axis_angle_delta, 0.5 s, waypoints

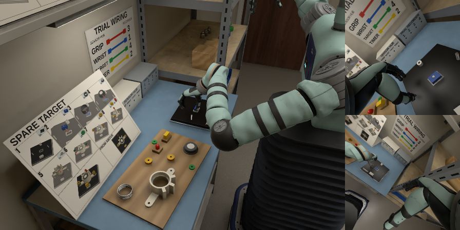R 266 -183 434, -34 7 -94, 92 -19 -34, 81, tips 13 -10 103, 18 89 104, 3 90 105. L 487 34 75, 0 0 -100, -100 0 0, 43, tips 13 -12 105, 20 -67 106, 5 -68 106. Base. Camera 274 894 712, 26 -75 -61, -95 -32 0

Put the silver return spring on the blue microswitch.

right position: 0.0 0.1 0.0; rotation: -1.00 -0.02 0.05 0.1; thumb: 0.0 0.0 0.0; index: 0.0 0.0 0.0; middle: 0.0 0.0 0.0
left position: 4.1 19.1 0.8; rotation: 0.13 0.36 -0.93 1.4; gripper: 6.4; thumb: 0.0 1.1 0.0; index: 0.0 -1.1 0.0; middle: 0.0 -1.0 0.0
base: 0.0 0.0 0.0
